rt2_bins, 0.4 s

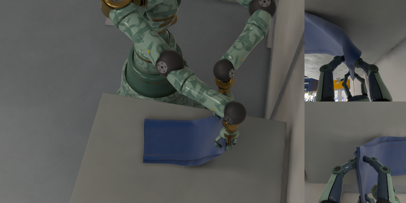R 576 -108 107, 9 -12 -99, -61 -79 4, 2, tips 0 4 94, 0 17 95. L 491 -48 106, 43 -21 -88, 61 79 11, 1, tips 0 -4 94, 0 -16 95. Camera 1001 -619 1479, -43 26 -86, 55 83 -3

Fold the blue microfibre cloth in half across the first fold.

0 115 112 154 120 134 128 255 128 128 128 128 128 127 116 113 154 144 115 127 255 128 128 128 128 128 128
